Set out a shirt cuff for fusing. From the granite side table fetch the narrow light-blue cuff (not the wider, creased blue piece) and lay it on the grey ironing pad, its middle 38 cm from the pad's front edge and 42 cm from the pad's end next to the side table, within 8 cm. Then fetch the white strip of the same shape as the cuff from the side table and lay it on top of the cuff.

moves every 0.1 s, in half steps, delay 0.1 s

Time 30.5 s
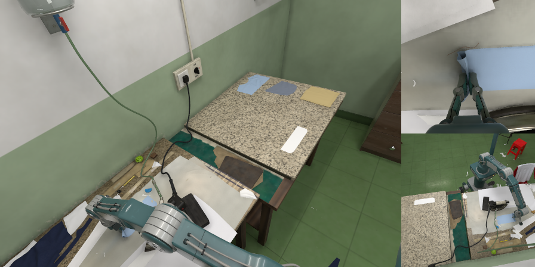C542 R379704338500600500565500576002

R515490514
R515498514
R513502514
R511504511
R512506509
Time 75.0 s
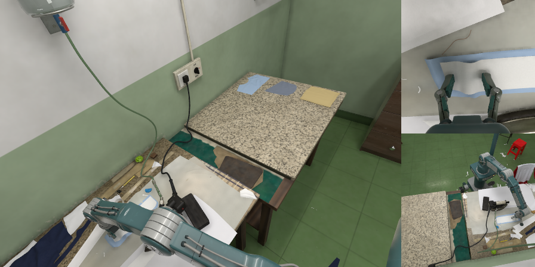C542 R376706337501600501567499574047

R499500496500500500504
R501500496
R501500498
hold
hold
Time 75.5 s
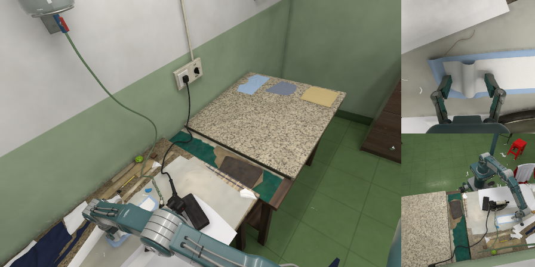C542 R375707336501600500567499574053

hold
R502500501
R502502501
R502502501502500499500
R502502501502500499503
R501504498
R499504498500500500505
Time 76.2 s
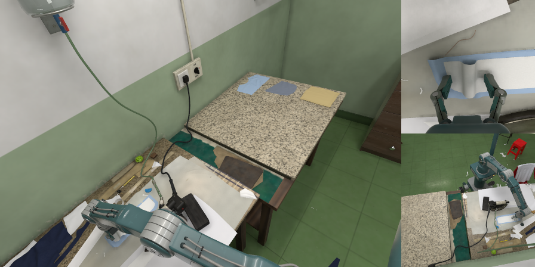C542 R375707336501600501567498574055

R499502496
R499502496500500500504
R499502496
R499502498
hold
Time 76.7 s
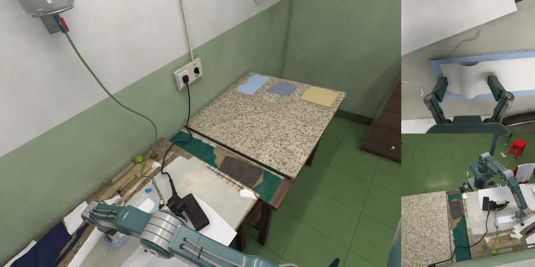C542 R374708335501600501567499574065

hold
hold
R501504498500500500504
R499506496
hold
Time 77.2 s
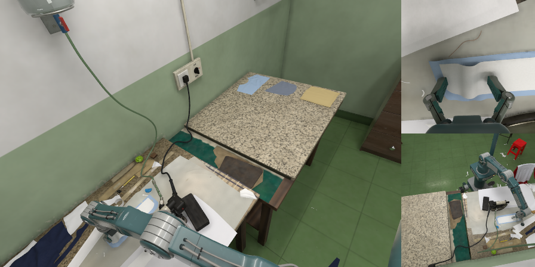C542 R374708335501600501567498574067

hold
hold
hold
R502496499
R502490499
R502482501
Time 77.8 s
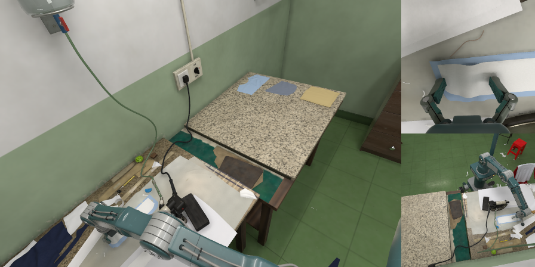C542 R374709334501600501567498574069

R502476501
R502468501
R502466501
R502476501
R502490501
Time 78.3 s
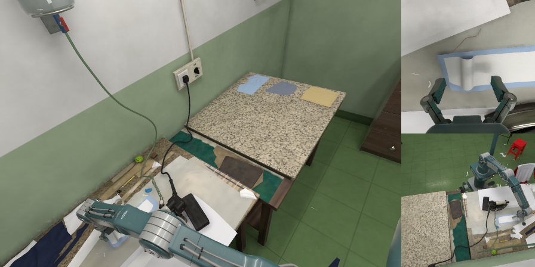C542 R373702334501600501567498574070

hold
hold
R502490501
R502480501
R504470501
R504462499
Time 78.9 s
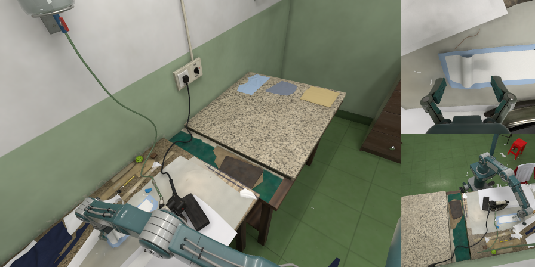C542 R373700334501600501567498574070

R504452499
R504444499
R508436500
R510428501
R515424500
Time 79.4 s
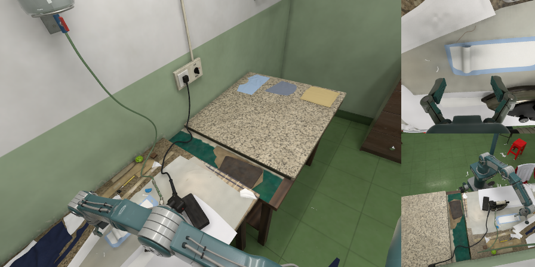C542 R374687334501600501567498574070

R519420499
R525418500
R529416499498498499500
R537420500
R544422499
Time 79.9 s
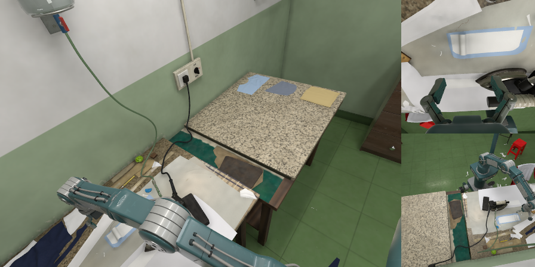C542 R379667334501600501567499574070

R552430499
R556438500499500502500
R558446501
R558456501
R555466502
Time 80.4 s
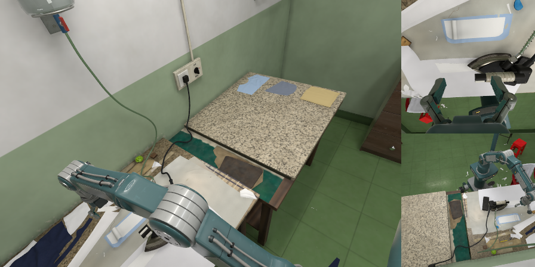C542 R393649334500600500567500575070

R553472502
R545478502
R539484502
R529490499
R521492499
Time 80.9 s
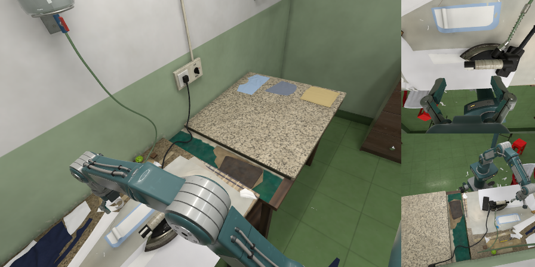C542 R405643334500600500567500575070

R513494499
hold
R502496501
R502496501500498500500
hold
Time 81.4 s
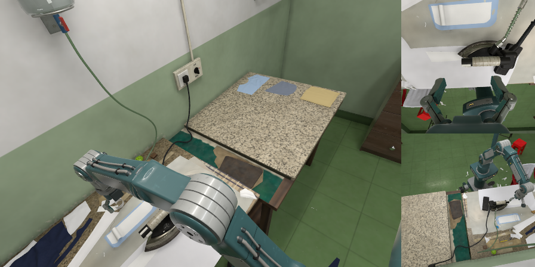C542 R408642334500600500566500575070

hold
hold
hold
hold
hold
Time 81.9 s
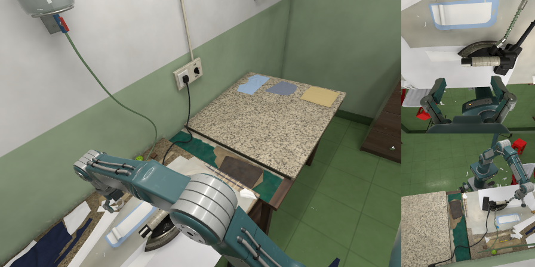C542 R408642334500600500566500575070

hold
R502498501
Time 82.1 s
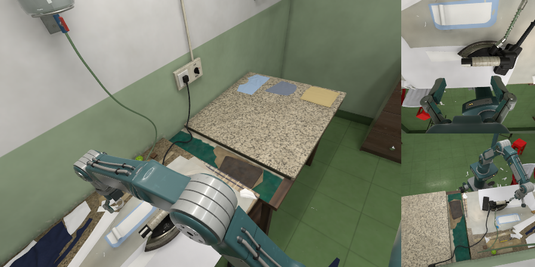C542 R408642334500600500566500575070

done
